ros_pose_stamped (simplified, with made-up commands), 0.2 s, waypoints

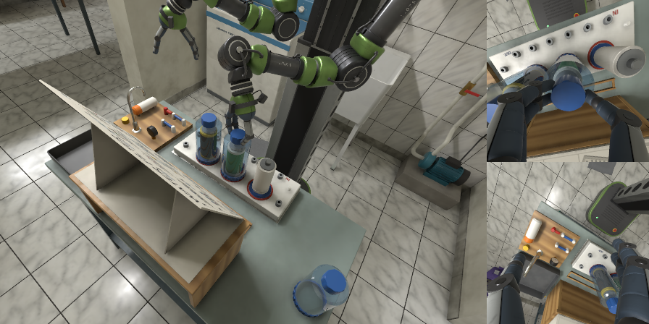R 319 -420 304, 0 0 -100, -61 79 0, 126, tips 0 -75 145, 12 74 146, -12 74 146. L 438 -23 231, 0 -1 -100, 36 93 0, 40, tips 0 31 145, 12 -27 146, -12 -27 146. Base. Camera 907 275 750, -57 -32 -76, -60 79 12
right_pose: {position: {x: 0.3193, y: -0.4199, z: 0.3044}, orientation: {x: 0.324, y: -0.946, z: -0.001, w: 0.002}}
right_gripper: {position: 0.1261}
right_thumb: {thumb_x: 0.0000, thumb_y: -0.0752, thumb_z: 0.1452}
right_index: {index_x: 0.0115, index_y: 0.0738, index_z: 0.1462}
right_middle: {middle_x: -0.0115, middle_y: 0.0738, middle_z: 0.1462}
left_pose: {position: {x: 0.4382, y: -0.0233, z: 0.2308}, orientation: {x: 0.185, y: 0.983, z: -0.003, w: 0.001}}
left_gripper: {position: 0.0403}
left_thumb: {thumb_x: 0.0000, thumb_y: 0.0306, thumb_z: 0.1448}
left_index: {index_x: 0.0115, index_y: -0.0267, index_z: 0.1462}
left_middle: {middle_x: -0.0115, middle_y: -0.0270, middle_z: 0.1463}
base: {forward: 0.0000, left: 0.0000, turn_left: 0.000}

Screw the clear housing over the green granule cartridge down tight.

right_pose: {position: {x: 0.3193, y: -0.4202, z: 0.3043}, orientation: {x: 0.324, y: -0.946, z: 0.000, w: 0.002}}
right_index: {index_x: 0.0115, index_y: 0.0737, index_z: 0.1463}
right_middle: {middle_x: -0.0115, middle_y: 0.0737, middle_z: 0.1463}
left_pose: {position: {x: 0.4372, y: -0.0246, z: 0.2302}, orientation: {x: 0.232, y: 0.973, z: -0.002, w: 0.001}}
left_gripper: {position: 0.0252}
left_thumb: {thumb_x: 0.0000, thumb_y: 0.0144, thumb_z: 0.1401}
left_index: {index_x: 0.0115, index_y: -0.0156, index_z: 0.1433}
left_middle: {middle_x: -0.0115, middle_y: -0.0159, middle_z: 0.1433}
